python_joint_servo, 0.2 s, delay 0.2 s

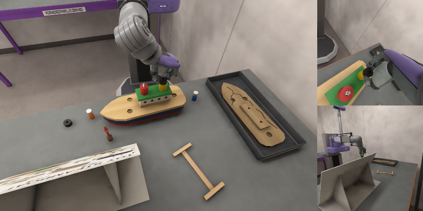R joints 6 89 204 31 -108 -120, 669 15 172, 2 0 -100, -47 88 -1, 27, tips 15 27 122, 24 69 123, 6 69 123, -8 31 78, -18 32 70. Torso joints 709. Base. Camera 1102 -79 574, -61 11 -79, 17 99 1
arm.servo_j([0.112, 1.549, 0.204, 0.549, -1.886, -2.093])
arm.gripper.move(0.027)
arm.move_thumb(0.015, 0.027, 0.122)
arm.move_index(0.024, 0.069, 0.123)
arm.move_middle(0.006, 0.069, 0.123)
arm.move_ring(-0.008, 0.031, 0.078)
arm.move_little(-0.018, 0.032, 0.070)
torso.move(0.709)
base.move(0.000, 0.000, 0.000)

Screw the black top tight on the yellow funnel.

arm.servo_j([0.082, 1.549, 0.226, 0.477, -2.000, -2.271])
arm.gripper.move(0.010)
arm.move_thumb(0.015, 0.029, 0.122)
arm.move_index(0.024, 0.065, 0.123)
arm.move_middle(0.006, 0.064, 0.123)
arm.move_ring(-0.008, 0.031, 0.077)
